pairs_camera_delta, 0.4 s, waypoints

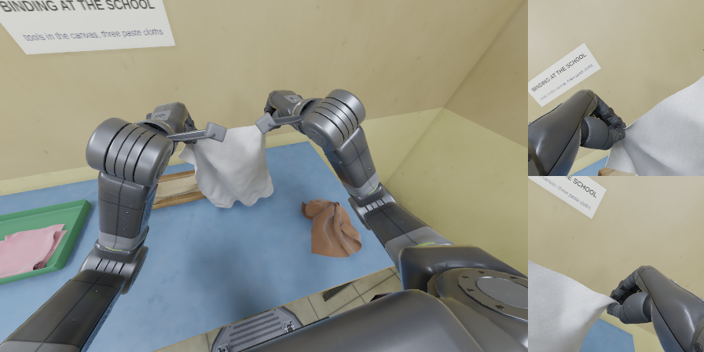R 14 -138 476, -28 23 93, -23 -96 17, 0, tips 15 39 126, 21 52 126, 4 52 127, -12 47 121, -27 49 110. L -174 -98 439, -1 18 98, 23 96 -17, 0, tips 15 -38 125, 22 -48 125, 4 -49 125, -12 -47 121, -27 -49 109. Base. Camera 645, 0 -68 -73

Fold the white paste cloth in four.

R: position x=+0 y=-14 z=-14 rotation rx=-0.1 ry=+0.1 rz=+0.0 thumb thumb_x=+2 thumb_y=+19 thumb_z=-7 index index_x=-1 index_y=-8 index_z=-3 middle middle_x=+1 middle_y=-8 middle_z=-4 ring ring_x=+0 ring_y=+1 ring_z=+1 little little_x=+0 little_y=+0 little_z=+0 | L: position x=-1 y=-14 z=-14 rotation rx=+0.0 ry=-0.1 rz=-0.1 thumb thumb_x=+2 thumb_y=-18 thumb_z=-7 index index_x=-2 index_y=+9 index_z=-4 middle middle_x=+0 middle_y=+4 middle_z=-2 ring ring_x=+0 ring_y=+0 ring_z=+0 little little_x=+0 little_y=+0 little_z=+0 | base forward=+0 left=+0 turn_left=+0.0
